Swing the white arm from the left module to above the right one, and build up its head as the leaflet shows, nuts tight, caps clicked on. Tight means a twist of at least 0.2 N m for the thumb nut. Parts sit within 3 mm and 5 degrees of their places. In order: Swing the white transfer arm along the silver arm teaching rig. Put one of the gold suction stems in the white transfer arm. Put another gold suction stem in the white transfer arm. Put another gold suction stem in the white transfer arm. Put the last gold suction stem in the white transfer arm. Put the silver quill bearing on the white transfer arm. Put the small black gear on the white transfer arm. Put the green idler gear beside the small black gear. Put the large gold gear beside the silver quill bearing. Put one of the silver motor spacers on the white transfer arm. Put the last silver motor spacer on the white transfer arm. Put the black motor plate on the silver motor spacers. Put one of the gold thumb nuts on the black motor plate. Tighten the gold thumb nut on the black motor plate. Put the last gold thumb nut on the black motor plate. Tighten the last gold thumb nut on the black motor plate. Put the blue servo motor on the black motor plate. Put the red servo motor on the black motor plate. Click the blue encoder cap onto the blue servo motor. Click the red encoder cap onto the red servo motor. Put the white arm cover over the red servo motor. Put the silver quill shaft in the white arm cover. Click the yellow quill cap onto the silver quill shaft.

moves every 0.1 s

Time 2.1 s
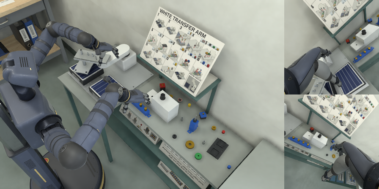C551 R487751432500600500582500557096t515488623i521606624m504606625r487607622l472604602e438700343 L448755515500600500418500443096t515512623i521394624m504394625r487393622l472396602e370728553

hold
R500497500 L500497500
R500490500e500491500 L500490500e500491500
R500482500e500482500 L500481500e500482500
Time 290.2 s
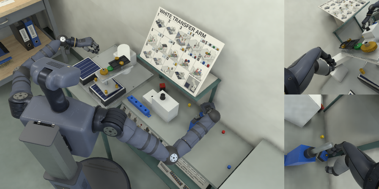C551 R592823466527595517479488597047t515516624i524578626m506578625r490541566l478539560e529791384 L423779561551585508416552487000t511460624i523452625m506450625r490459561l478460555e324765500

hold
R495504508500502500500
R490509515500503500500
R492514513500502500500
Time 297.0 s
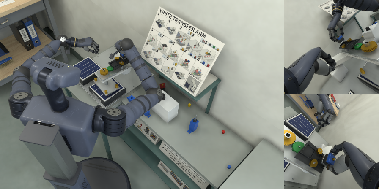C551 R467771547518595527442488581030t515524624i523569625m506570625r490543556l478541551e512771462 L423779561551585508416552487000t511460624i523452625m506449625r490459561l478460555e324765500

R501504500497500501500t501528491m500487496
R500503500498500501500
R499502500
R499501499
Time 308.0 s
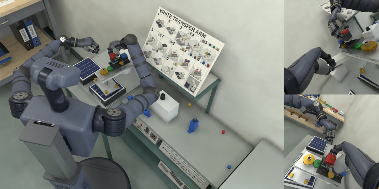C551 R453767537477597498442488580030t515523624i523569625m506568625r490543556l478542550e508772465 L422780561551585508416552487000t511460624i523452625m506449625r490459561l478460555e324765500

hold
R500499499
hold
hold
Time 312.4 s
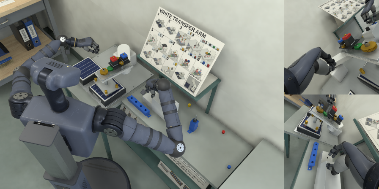C551 R511790480498600506462493592025t515527624i523567625m506567625r490541566l479539559e535783388 L423779561551585508416552487000t511460624i523452625m506449625r490459561l478460555e324765500

R543517468499508497500
R542518467499508497500
R541518467499509497500
R540517466499510497500
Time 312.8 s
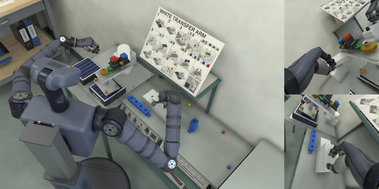C551 R529797465503600506474495596025t515527624i523567625m506567625r490541566l479539559e524792374 L423779561551585508416552487000t511460624i523452625m506449625r490459561l478460555e324765500

R540517464499510498500
R539516464499510498500
R539516464499510498500
R540515464499511498500
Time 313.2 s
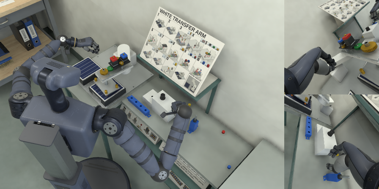C551 R545803450507600505488496599025t515527624i523567625m506567625r490541566l479539559e515796365 L423779561551585508416552487000t511460624i523452625m506449625r490459561l478460555e324765500

R540514465499511497500
R541513466499510497500
R541512466499510498500
R541512466499511498500
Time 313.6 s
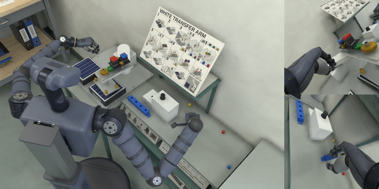C551 R563809434511599503504497600025t515527624i523567625m506567625r490541566l479539559e510797360 L423779561551585508416552487000t511460624i523452625m506449625r490459561l478460555e324765500

R541513466499511497500
R540514466499510497500
R540514466499510497500
R540514466499511496500
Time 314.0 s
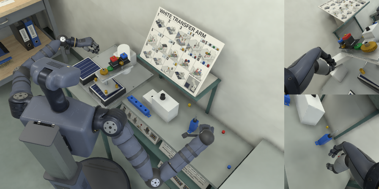C551 R581815419514599500519497598025t515527624i523567625m506567625r490541566l479539559e509796358 L423779561551585508416552487000t511460624i523452625m506449625r490459561l478460555e324765500

R539514465498511495500
R539514465497511495500
R539513465497511495500
R539513465497511495500
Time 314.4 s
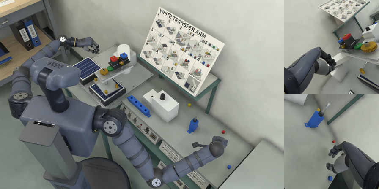C551 R597821403520598494535498594025t515527624i523567625m506567625r490541566l479539559e511794358 L423779561551585508416552487000t511460624i523452625m506449625r490459561l478460555e324765500

R538513465497510494500
R532515471497508494500
R524517479497506496500
R514511489498504497500
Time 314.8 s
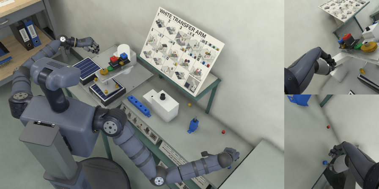C551 R611827390525596487546500589025t515527624i523567625m506567625r490541566l479539559e514793360 L423779561551585508416552487000t511460624i523452625m506449625r490459561l478460555e324765500

R505504497
hold
hold
hold
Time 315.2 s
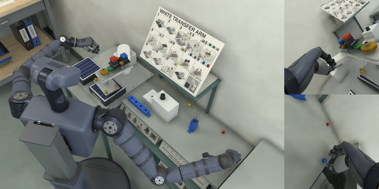C551 R612828389526595486547500588025t515527624i523567625m506567625r490541566l479539559e515793360 L423779561551585508416552487000t511460624i523452625m506449625r490459561l478460555e324765500

R500500500
R501504499
R503514499
R504520499
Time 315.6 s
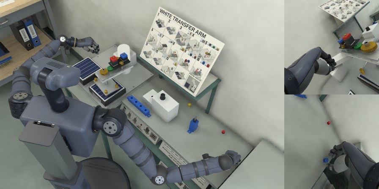C551 R613832389526595486547500588025t515527624i523567625m506567625r490541566l479539559e515793361 L422779561551585508416552487000t511460624i523452625m506449625r490459561l478460555e324765500

R503519499
R501513500t500506500i500496500m500495500
R500506500
Rt500506500i500495500m500495500
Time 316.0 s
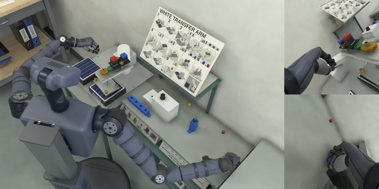C551 R614837389527595486547499588017t515532625i523564625m506563625r490541566l479539559e515794363 L422779561551585508416552487000t511460624i523452625m506449625r490459561l478460555e324765500

R500501499t500505500i500495500m500495500
Rt500505500i500495500m500495500
Rt500500499i500495500m500499500
Rt501507498i500498499m500498499
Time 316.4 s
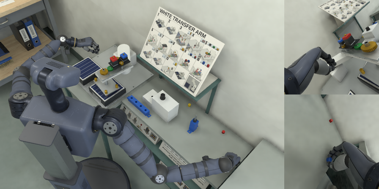C551 R614836389527595487547499588013t515532625i524560626m506560626r490541566l479539559e515794363 L422779561551585508416552487000t511460624i523452625m506449625r490459561l478460555e324765500

Rt501514495i499496498m500495497r500500497l500500498
Rt502520493i499493497m499492496
Rt502517494r500500497l501500497
Ri499492497r500500497
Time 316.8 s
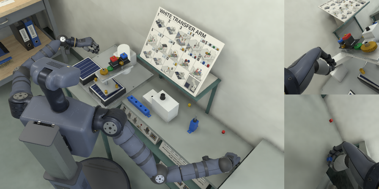C551 R614837389527595486547499588010t515536624i524560625m505560625r490541562l479539557e515794363 L422779561551585508416552487000t511460624i523452625m506449625r490459561l478460555e324765500

R497495502500499501500l501501498
R492483507500497501500i498492497r500500497l500500498
R483475516500494500500t501510497i498495498m501495498l500500498
R471477526500491499500r500500497l500500498
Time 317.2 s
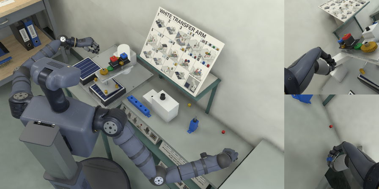C551 R609830394527596488541500591010t515535624i523560625m506560625r490540559l479540554e513794360 L423779561551585508416552487000t511460624i523452625m506449625r490459561l478460555e324765500

R463481533500489500500t501512497i499494499m500494498l500501498
R461484536500488501500t501514496i499493498m500493497r500501498l500501498
R461486537500487501500t501515495i499492498l500501498
R461485537500486500500t501516494i499491497m500492496r499501499
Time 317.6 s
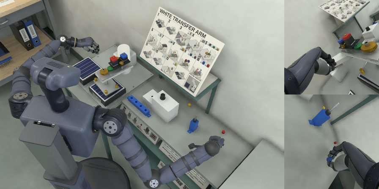C551 R592823409529595492524500597010t515535624i524560625m507560625r491541557l478541552e507797358 L423779561551585508416552487000t511460624i523452625m506449625r490459561l478460555e324765500

R461484537500487500500r499501499l500501499
R461483536500487501500i498492497
R461483536501487501500
R461483536501487501500
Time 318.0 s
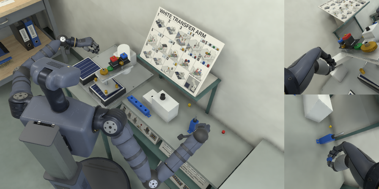C551 R576816425530595498505500600010t515535624i524560625m507560625r490542556l478542551e506798357 L423779561551585508416552487000t511460624i523452625m506449625r490459561l478460555e324765500

R461484537500487501500
R462484537500487500500
R462484537501487500500
R462484536501487501500
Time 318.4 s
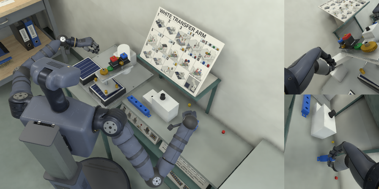C551 R560809442530595504486500599010t515535624i524559625m507560625r490542556l478542551e509797360 L423779561551585508416552487000t511460624i523452625m506449625r490459561l478460555e324765500

R462483536500487501500
R463483537500487501500
R463484538500486500500t502514495i499494498m499493497r500501499
R463485538501486500500t503516495i499493498m499492497
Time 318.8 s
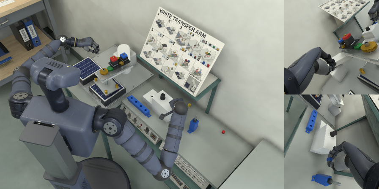C551 R544802458529595509467501594010t515535624i524560625m506560625r490542556l478542551e518794366 L423779561551585508416552487000t511460624i523452625m506449625r490459561l478460555e324765500

R463485537501487501500
R462486537501489501500
R461488537500490500500i498492497
R460490538500491500500e524482533
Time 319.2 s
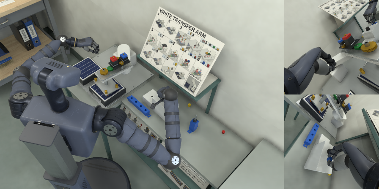C551 R527796475527595513452501588009t516536624i524560625m506560625r490543556l478542551e529787377 L423779561551585508415552487000t511460624i523452625m506449625r490459561l478460555e324765500

R459491537501493501500
R459491536501494501500
R459491535501496501500t500515494e514486544
R460491535501497501500e504500551
